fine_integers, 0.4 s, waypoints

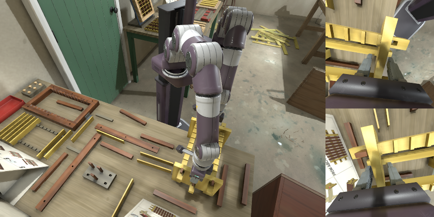R 447 -409 141, -1 1 -100, -47 88 1, 44. L 327 -181 143, 1 0 -100, -47 88 0, 44. Base. Camera 549 -688 845, -50 43 -75, 64 77 2
44699,-40920,14083,7572,-30441,-143,4441,32667,-18104,14257,-7554,30413,-49,4433,0,0,0

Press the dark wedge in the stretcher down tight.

44779,-41000,19822,7570,-30408,-247,441,32557,-17127,21270,-7425,30453,-35,4433,2,1,0
